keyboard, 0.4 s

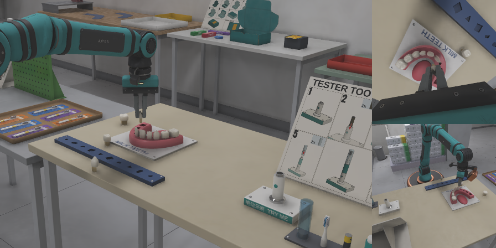R -133 497 1445, 0 100 -1, -99 0 -13, 12. Camera 1404, 1 34 94, 100 -2 0

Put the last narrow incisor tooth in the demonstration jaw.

> a9 f23 w6 q2 x3
